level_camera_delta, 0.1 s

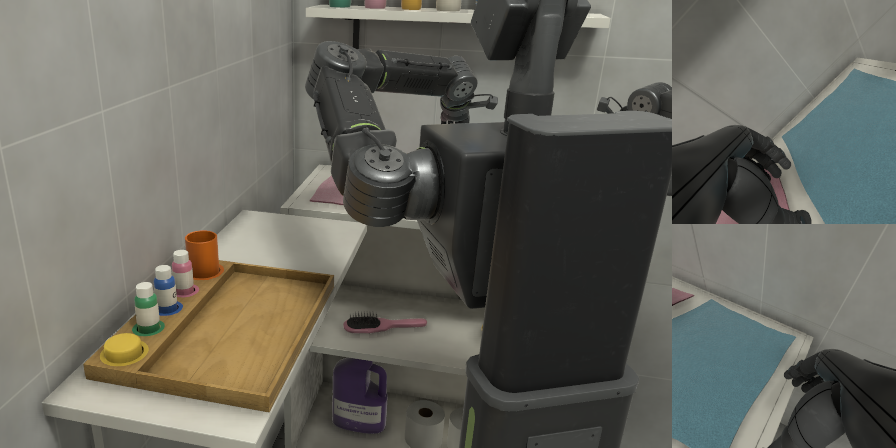R 568 415 1310, -44 89 -10, 21 21 95, 81, tips 13 -10 103, 18 89 104, 3 90 105, -11 90 102, -24 88 86. L 288 387 1371, 0 100 0, -26 0 -97, 43, tips 12 -12 104, 18 -67 106, 3 -67 105, -11 -68 102, -24 -70 92. Base. Camera 538, 1 39 92, 100 -2 0

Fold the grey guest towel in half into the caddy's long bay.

R450513502496495499500 L500500500500500500501t500500500i500500500r500500500l500501500
